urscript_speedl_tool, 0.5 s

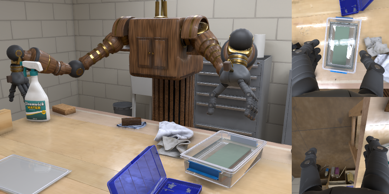R -617 377 1420, 0 100 0, 86 0 -51, 126, tips 0 -75 145, 23 74 147, 0 74 147, -23 74 147. L 251 270 867, -21 88 -42, -78 10 61, 106, tips 0 62 145, 23 -62 147, 0 -62 147, -23 -62 147. Camera 436, 0 25 97, 100 1 0

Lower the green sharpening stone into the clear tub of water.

speedl(in_tool([0.000, 0.000, 0.000, 0.00, 0.00, 0.00]), a=5) # right
rq_move(0) # right
set_thumb([0.000, 0.000, 0.000]) # right
set_index([0.000, 0.000, 0.000]) # right
set_middle([0.000, 0.000, 0.000]) # right
set_ring([0.000, 0.000, 0.000]) # right
speedl(in_tool([-0.008, 0.008, -0.045, 0.00, 0.00, 0.00]), a=5) # left
rq_move(32) # left
set_thumb([0.000, 0.000, 0.000]) # left
set_index([0.000, 0.000, 0.000]) # left
set_middle([0.000, 0.000, 0.000]) # left
set_ring([0.000, 0.000, 0.000]) # left
